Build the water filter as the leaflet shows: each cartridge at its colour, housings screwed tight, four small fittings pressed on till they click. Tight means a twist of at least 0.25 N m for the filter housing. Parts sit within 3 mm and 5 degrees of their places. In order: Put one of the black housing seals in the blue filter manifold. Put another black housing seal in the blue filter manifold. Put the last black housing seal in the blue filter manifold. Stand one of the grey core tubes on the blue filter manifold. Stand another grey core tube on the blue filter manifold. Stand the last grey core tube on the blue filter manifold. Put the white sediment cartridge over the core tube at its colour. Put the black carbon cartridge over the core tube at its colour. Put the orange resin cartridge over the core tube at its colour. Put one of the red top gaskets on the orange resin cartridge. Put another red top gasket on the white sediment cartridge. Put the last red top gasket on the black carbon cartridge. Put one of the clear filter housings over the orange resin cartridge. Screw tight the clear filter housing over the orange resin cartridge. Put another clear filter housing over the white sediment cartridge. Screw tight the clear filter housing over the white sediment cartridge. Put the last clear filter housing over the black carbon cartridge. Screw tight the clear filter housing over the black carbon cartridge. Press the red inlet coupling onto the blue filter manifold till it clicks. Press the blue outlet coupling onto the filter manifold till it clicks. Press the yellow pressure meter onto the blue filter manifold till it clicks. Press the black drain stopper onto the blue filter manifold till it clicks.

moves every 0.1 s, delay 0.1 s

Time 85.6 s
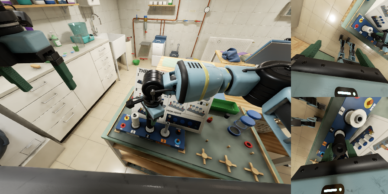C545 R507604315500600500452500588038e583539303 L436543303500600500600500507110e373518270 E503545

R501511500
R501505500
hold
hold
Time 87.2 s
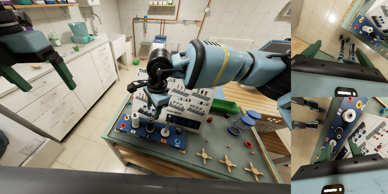C545 R510584317495600499459499591056e587530301 L436543303500600500600500507110e373518270 E503545

R530469522498509506500
R536475527498509506500
R538480530498509506500
R539483532498509506500
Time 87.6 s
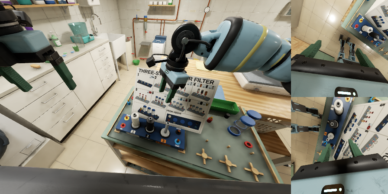C545 R523571327486599496471499596056e598527296 L436543303500600500600500507110e373518270 E503545

R539484532499509505500
R539486532499509505500e515498491
R539486532499509506500
R540485533499509506500
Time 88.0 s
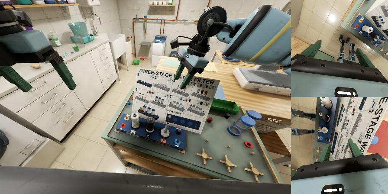C545 R540564341477597497484500599056e607527291 L436543303500600500600500507110e373518270 E503545

R541485533500509506500
R541486533500509506500
R541488532500509506500
R541489532500509506500
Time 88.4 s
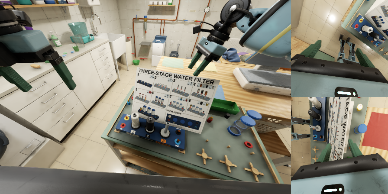C545 R557558355467594499498500600056e609528290 L436543302500600500600500507110e373518270 E503545

R540496532501509506500
R538507531501509505500
R532523525501509505500
R521537518501509505500
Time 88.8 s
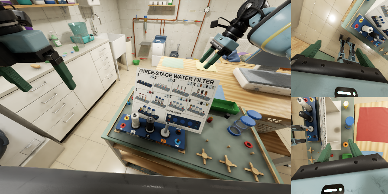C545 R574558369459591504511500599056e606528292 L436543303500600500600500507110e373518270 E503545

R512547510502510505500
R505550504502510506500
R501552501502509506500
R498553501502509506500e518528488
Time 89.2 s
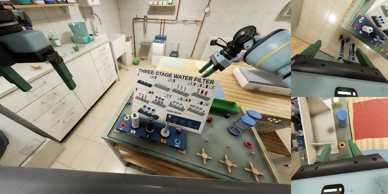C545 R579578372452587512525500597056e611539290 L436543302500600500600500507110e373518270 E503545

R497554502502509506500e514527489
R497554502502509506500e510528490
R498547501502507505500
R499535500502505503500
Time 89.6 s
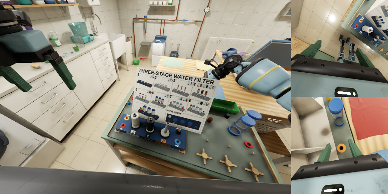C545 R578601373447582521537500593056e617552286 L436543302500600500600500507110e373518270 E503545

R500522500
R500510499500501501500
R500502500
hold
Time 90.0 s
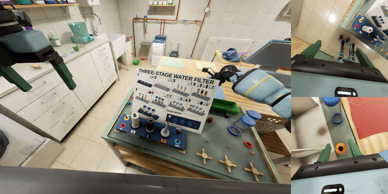C545 R578609373446581524541500591056e618557284 L436543303500600500600500507110e373518270 E503545

hold
R500508500
R500516499
R500523499500500499500
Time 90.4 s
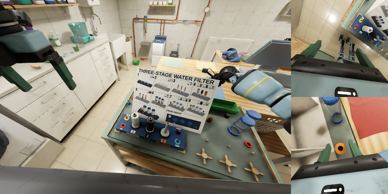C545 R578611373446581524540500591056e618558284 L436543303500600500600500507110e373518270 E503545

R500523499
R500518499
R500511500501500500473
R500505501
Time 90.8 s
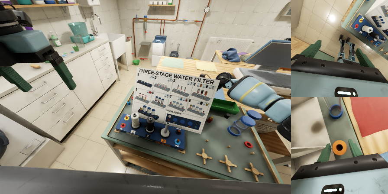C545 R578619373447581524540500591056e617562284 L436543303500600500600500507110e373518270 E503545

R500503500500500500500
hold
hold
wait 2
R500488501
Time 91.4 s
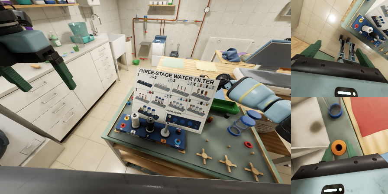C545 R578620373447581524540499591038e617563284 L436543303500600500600500507110e373518270 E503545

R500473501
R500457501
R499449499
R500444499
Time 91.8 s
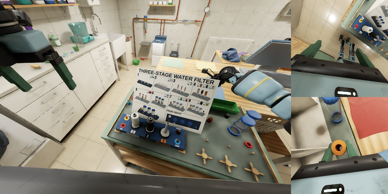C545 R578607373447581524541499591037e618558284 L436543303500600500600500507110e373518270 E503545

R500444500
R500444500e501473501
R500444499e499472503
R501443499e497473503
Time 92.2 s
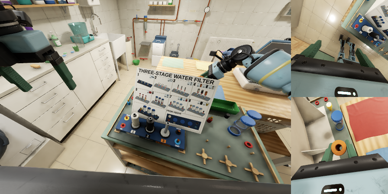C545 R578583373447581524541499591037e620547284 L436543303500600500600500507110e373518270 E503545

R500443499e494474504
R497442498
R494443495
R487453486
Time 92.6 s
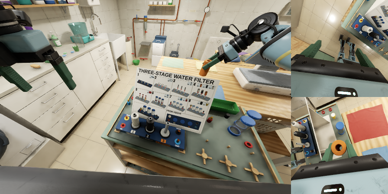C545 R577558372447581524540499591037e618536285 L436543303500600500600500507110e373518270 E503545

R479464476
R471482465
R466498458
R463511455
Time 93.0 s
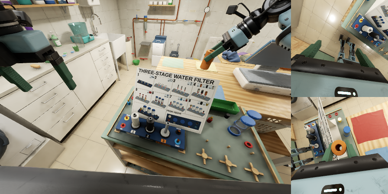C545 R567546360447581525541499591037e621530281 L436543303500600500600500507110e373518270 E503545

R462516456e517505482
R462519458e513502485
R463519460
R464517460
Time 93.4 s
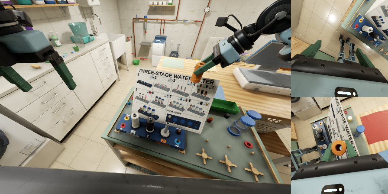C545 R551553342447581525541499591037e629531273 L436543303500600500600500507110e373518270 E503545

R465515459
R466516458
R467519459
R469525462
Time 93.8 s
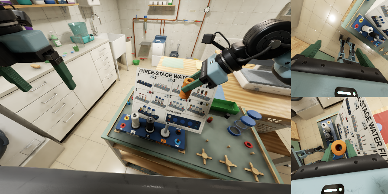C545 R537560324447581525541499591037e630532271 L436543302500600500600500507110e373518270 E503545

R472532467
R479541475e497510506
R485545483e498515506
R492539491e499516504
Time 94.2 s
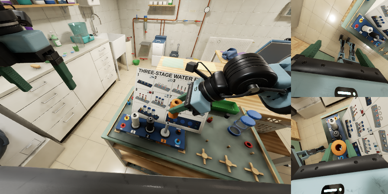C545 R526578310447581524541499591037e629537275 L436543303500600500600500507110e373518270 E503545

R497528497e500513502
R499514500e500506501
R499506500
R499501501
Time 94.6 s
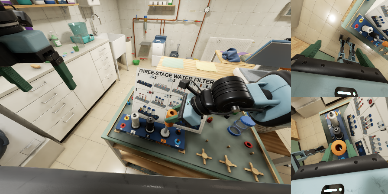C545 R525585309447581524540500591037e628541275 L436543302500600500600500507110e373518270 E503545

hold
hold
hold
R499502501
R499504503
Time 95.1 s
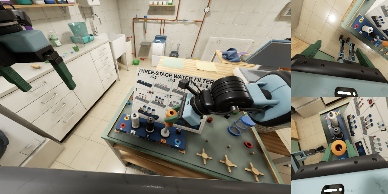C545 R524586310447581524540499591037e628541276 L436542302500600500600500507110e373518270 E503545

R499506503
R500508502
R500515501
R500523501
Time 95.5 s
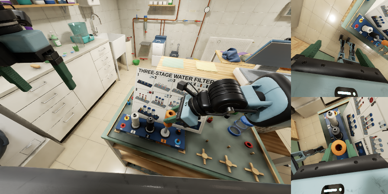C545 R524589311447581524540499591037e628542276 L436543302500600500600500507110e373518270 E503545

R501532500
R502536501e500517499
R502533500e500515499
R501526500e500512499
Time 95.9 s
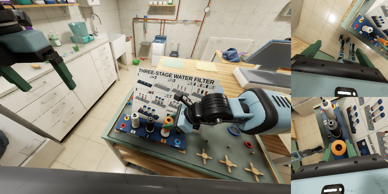C545 R524602311447581524540500592038e627549276 L436543302500600500600500507110e373518270 E503545

R500518500500500500500
R500510500
R500505499
hold
